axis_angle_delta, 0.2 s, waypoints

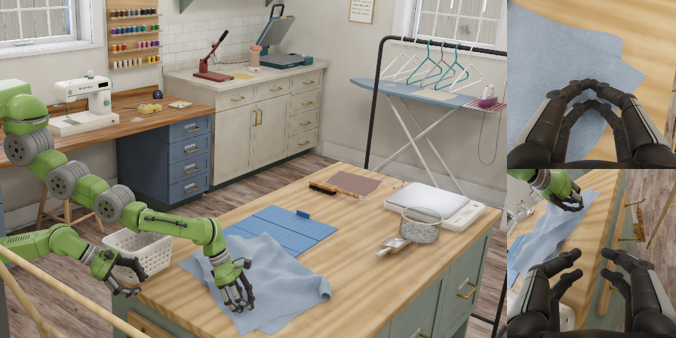R 534 246 974, 66 53 -53, 28 -83 -48, 28, tips 19 -22 146, 18 22 147, -18 22 147, -18 -22 147. L 790 427 926, 48 16 -86, 26 -97 -4, 0, tips 18 3 147, 18 -6 149, -18 -3 148, -18 6 148. Camera 1706 -711 1924, -58 73 -36, 77 64 5

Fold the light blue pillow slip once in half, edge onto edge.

right position: 0.0 0.0 0.0; gripper: 2.8; thumb: 0.0 0.0 0.0; index: 0.0 0.0 0.0; middle: 0.0 0.0 0.0; ring: 0.0 0.0 0.0
left position: -0.8 -0.6 -0.2; rotation: -0.40 0.90 -0.16 3.1; thumb: 0.0 -3.4 -2.5; index: 0.0 4.9 -4.3; middle: 0.0 4.6 -4.1; ring: 0.0 -4.6 -3.9
